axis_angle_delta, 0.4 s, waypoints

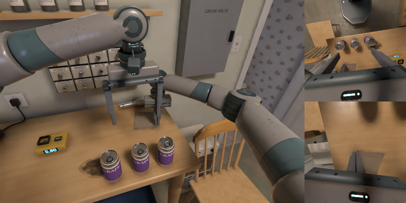R 726 -240 906, 1 0 -100, 22 98 0, 3. L 514 -94 1154, 0 0 -100, 0 100 0, 128. Camera 142 -29 1458, 79 -25 -56, -30 -95 0

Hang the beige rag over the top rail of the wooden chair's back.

right position: -1.3 -1.5 15.7; rotation: -0.08 -0.77 0.64 9.9; gripper: 0.0
left position: 0.0 0.0 0.0; rotation: -0.59 -0.81 -0.04 0.1
